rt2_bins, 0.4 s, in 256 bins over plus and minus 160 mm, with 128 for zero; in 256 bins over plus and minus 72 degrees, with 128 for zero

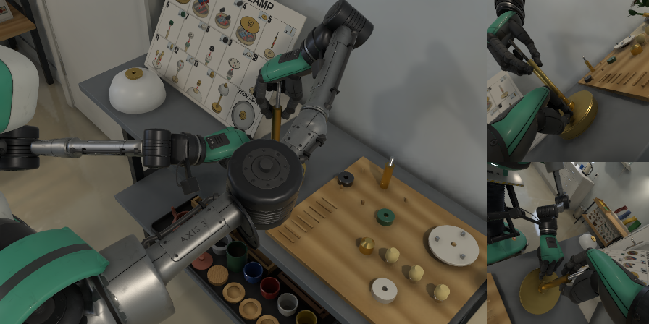R 605 -114 161, 0 -1 -100, -36 93 -1, 15, tips 15 31 124, 24 61 125, 6 61 125, -10 40 66, -21 39 59. L 563 -94 21, 45 -24 -86, -76 40 -51, 0, tips 11 -53 119, 17 -57 127, 6 -44 69, -10 -42 61, -21 -40 56. Base. Camera -13 -540 770, 55 45 -71, 64 -77 1

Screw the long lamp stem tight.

0 128 128 128 128 127 99 224 128 125 128 127 130 129 128 125 128 128 128 128 128 128 128 128 128 128 128 128 128 254 128 128 128 128 128 128 128 128 128 128 128 128 128 128 128 128 128 128
